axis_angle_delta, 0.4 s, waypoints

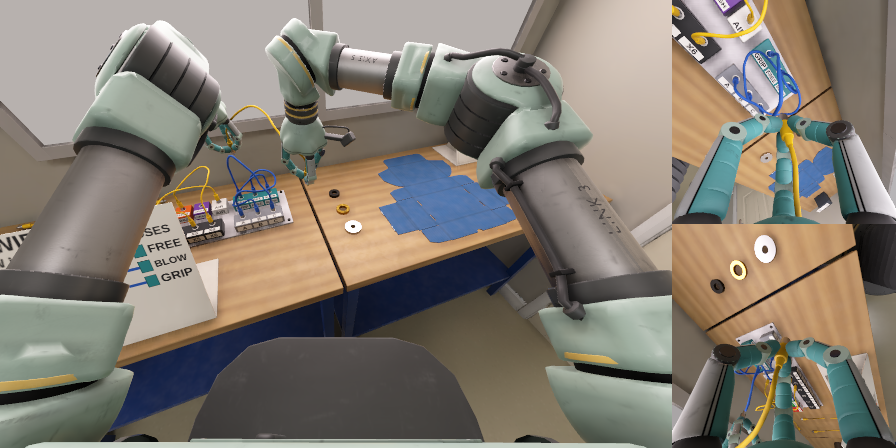R 563 71 272, 18 6 -98, -77 63 -11, 7, tips 0 -13 143, 9 6 142, -9 5 142. L 709 300 272, 32 -10 -94, 91 32 28, 7, tips 0 13 144, 9 -5 144, -10 -6 144. Base. Head 0 46. Camera 108 -1 577, 69 0 -72, 0 -100 0

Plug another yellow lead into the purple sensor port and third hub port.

right position: 0.0 0.0 0.0; gripper: 1.9; thumb: -0.1 2.6 -1.9; index: -2.4 -1.8 -2.2; middle: 2.4 -1.8 -2.1
left position: 0.0 0.0 0.0; gripper: 2.4; thumb: 0.0 -2.5 -1.7; index: -2.9 1.9 -2.7; middle: 2.8 2.0 -2.6
base: 1.0 10.6 -1.7
